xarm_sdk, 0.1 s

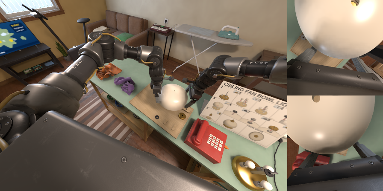R 574 -101 172, -3 19 -98, 98 18 0, 110. L 542 82 171, 3 -19 -98, -98 -18 0, 110. Base. Head 22 53. Camera 120 28 704, 56 23 -80, 37 -93 0
right.set_servo_cartesian([574.4, -100.6, 171.7, 179.8, -11.0, 100.2])
right.set_gripper_position(850)
left.set_servo_cartesian([541.8, 81.9, 170.6, 179.7, -10.8, -79.7])
left.set_gripper_position(850)
base.move(0.0, 0.0, 0.0)
head.move(21.8, 52.7)

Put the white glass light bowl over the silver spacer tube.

right.set_servo_cartesian([572.0, -113.8, 187.7, 180.1, -12.3, 101.5])
right.set_gripper_position(847)
left.set_servo_cartesian([535.7, 55.9, 187.2, 179.9, -12.0, -78.4])
